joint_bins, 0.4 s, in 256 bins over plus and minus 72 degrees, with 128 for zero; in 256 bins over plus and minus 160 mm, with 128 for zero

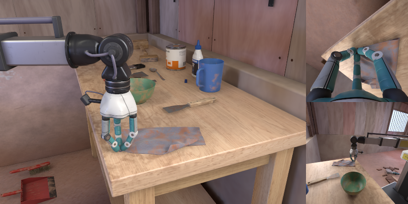R joints 25 135 134 -3 -92 -50, 676 -309 16, -6 -3 -100, 91 41 -7, 3, tips 0 -10 148, 8 5 147, -7 4 148. Torso joints 661. Camera 575 -876 378, 30 87 -39, 94 -34 -3

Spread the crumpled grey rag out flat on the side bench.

129 123 123 131 133 127 0 128 129 128 127 127 127 130 127 128 128
